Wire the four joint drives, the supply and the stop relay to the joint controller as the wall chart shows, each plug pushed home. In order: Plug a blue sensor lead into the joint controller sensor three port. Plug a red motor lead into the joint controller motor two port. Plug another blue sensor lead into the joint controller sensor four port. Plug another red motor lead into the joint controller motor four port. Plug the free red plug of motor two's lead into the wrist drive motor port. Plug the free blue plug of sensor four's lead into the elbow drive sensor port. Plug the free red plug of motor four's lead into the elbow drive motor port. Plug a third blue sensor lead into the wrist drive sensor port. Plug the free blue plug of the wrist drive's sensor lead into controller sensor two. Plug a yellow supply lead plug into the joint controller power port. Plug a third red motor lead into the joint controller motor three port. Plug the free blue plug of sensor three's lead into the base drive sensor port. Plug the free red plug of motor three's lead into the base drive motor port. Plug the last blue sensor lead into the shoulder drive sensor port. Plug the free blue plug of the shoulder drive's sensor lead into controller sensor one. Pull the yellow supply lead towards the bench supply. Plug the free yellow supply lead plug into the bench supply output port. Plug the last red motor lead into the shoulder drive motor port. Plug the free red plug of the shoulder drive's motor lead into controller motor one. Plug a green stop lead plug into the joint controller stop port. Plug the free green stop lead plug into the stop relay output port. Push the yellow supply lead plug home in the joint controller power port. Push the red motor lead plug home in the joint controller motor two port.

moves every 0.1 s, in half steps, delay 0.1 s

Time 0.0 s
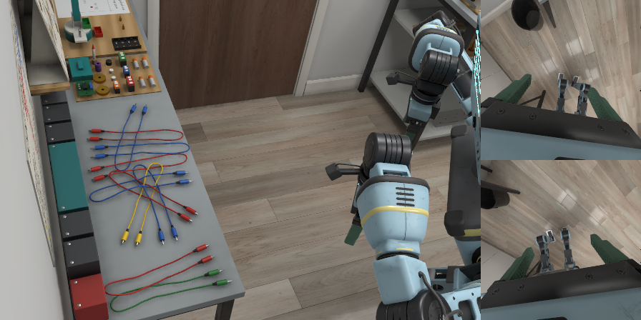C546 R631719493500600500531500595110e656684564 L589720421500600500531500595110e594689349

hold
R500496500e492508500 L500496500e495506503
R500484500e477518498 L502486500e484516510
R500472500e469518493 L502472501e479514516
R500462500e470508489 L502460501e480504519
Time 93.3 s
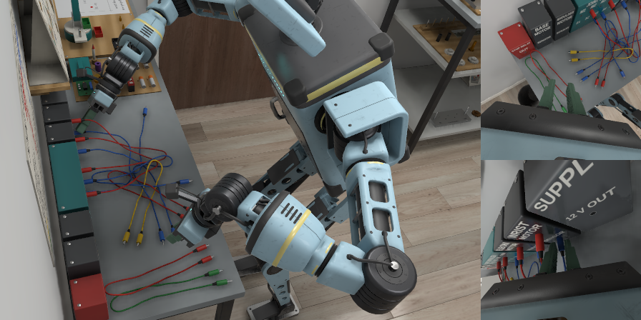C546 R415769519453562437472557577015e475710618 L492734415454586519538500593023e586694371

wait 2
R505488510
R510474525
R513460535
R515450540500500500507
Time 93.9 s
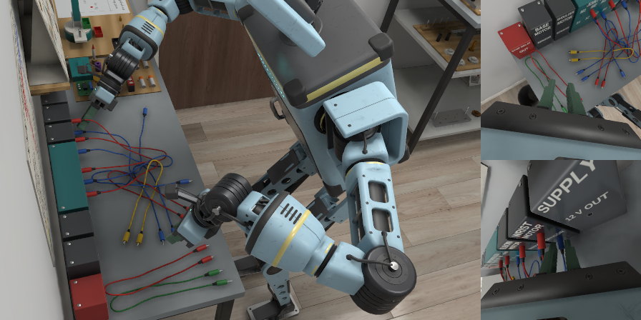C546 R416765522453562437472557577015e478707623 L492734415453586519538500593023e586694371

R517444536
R518444532501502498500
R525444530504510499500
R537450533511522500500e522474527
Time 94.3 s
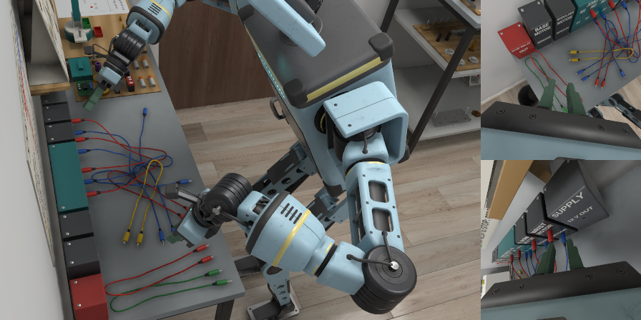C546 R420753530452563439474556578022e483700631 L492734415453586519538500593023e586694371

R547472534520538497500e505480508
R553496534528554493500e480484484
R557508536529564491500e457476461
R562512540531570486500e437464432
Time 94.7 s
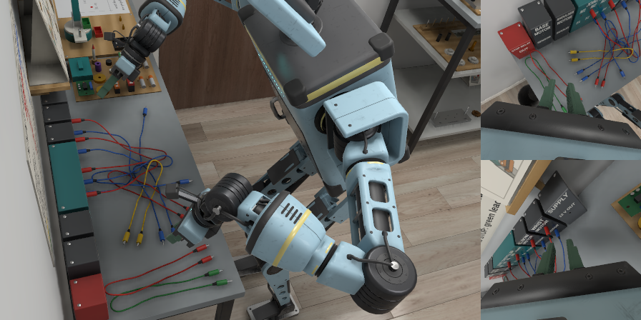C546 R431748538439572468503543590022e481695629 L492734415454586519538500593023e586695371

R567516544533576480500e427458414
R573520546532580476500e432476405
R575526546528586470500e448504415
R566542541521586467500e465526432
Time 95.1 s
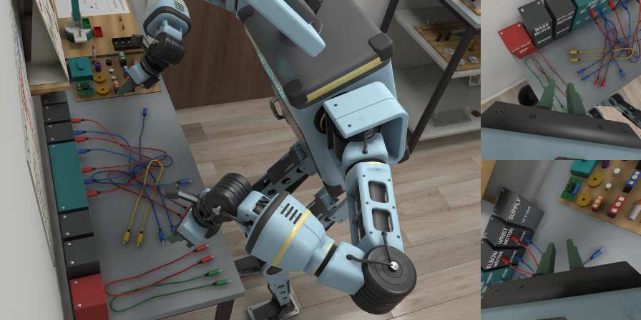C546 R446752548448583519558518579022e468691611 L492734415454586519538500593023e586695371

R554558532515582471500e479538452
R534558519508560484500e489536471
R514548507502536494500
R504528501501518498500
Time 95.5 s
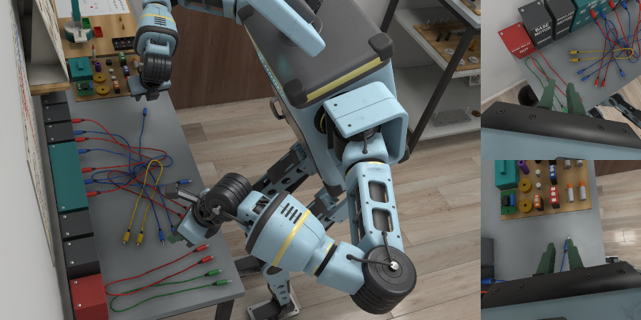C546 R456763554479586546592500540022e465698604 L492734415454586519538500593023e586695371

hold
hold
hold
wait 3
R502514501508500503500
